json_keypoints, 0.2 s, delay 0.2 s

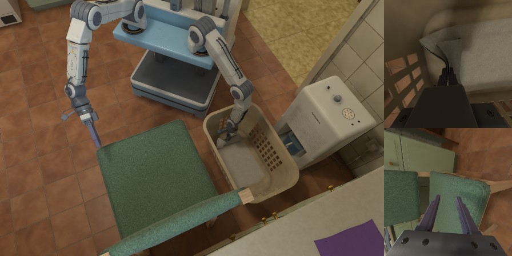R 909 -54 581, 58 58 -57, -40 -40 -82, 40. L 419 477 55, 2 4 -100, 71 70 4, 4. Camera 1167 431 1606, -42 -12 -90, -36 93 4
{"right": {"points": [839.1, -123.7, 649.8, 920.7, -41.8, 605.9, 896.4, -65.9, 556.7]}, "left": {"points": [416.4, 472.8, 175.1, 427.0, 485.5, 55.6, 410.3, 468.8, 54.7]}}

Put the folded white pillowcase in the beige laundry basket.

{"right": {"points": [839.1, -123.7, 649.7, 920.7, -41.8, 605.8, 896.4, -65.9, 556.6]}, "left": {"points": [413.4, 475.1, 163.0, 418.2, 477.0, 42.7, 403.9, 462.7, 43.6]}}
